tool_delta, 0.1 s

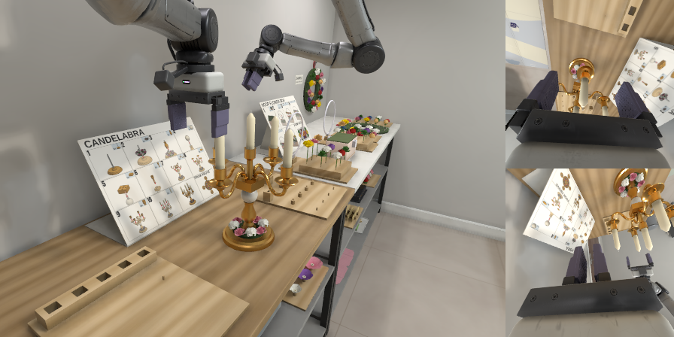R -8 83 1028, -38 82 -43, 74 0 -67, 15. L -105 129 589, 0 100 0, -86 0 51, 94. Base. Camera 473, 1 34 94, 100 -2 0

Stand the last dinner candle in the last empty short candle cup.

R500500500 L541504501500500501500 B500500500
